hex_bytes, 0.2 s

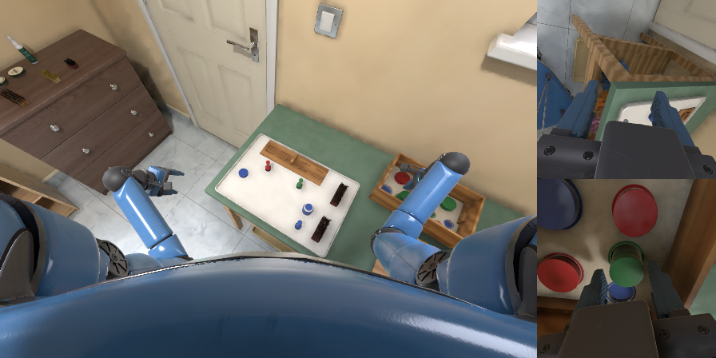R 547 749 317, 0 100 0, -33 0 -94, 50. L -358 719 354, 30 87 39, 36 -48 80, 66. Base. Camera 817, 0 89 46, 100 0 0

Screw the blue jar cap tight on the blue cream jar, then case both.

7197D068381D7F769876D8008008008008008004CE800800800
